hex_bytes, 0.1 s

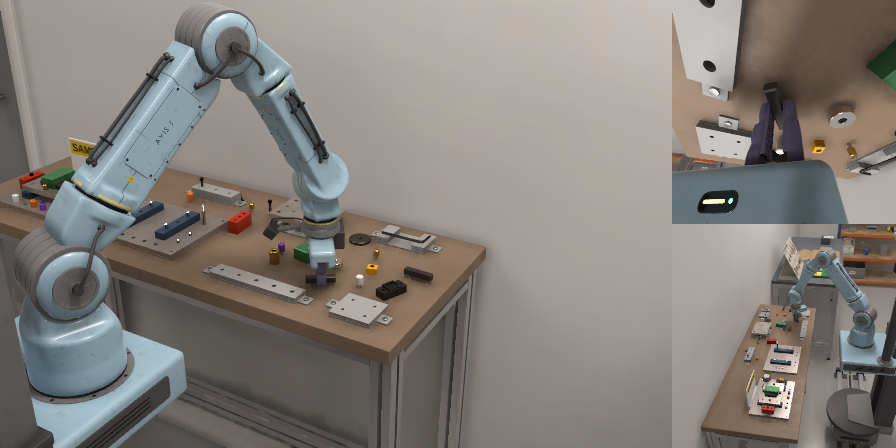R -31 723 1283, 0 100 0, -7 0 100, 11. Base. Camera 743, 0 43 90, 100 0 0

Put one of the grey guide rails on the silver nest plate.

8057FD7D9800800800FFF800800800
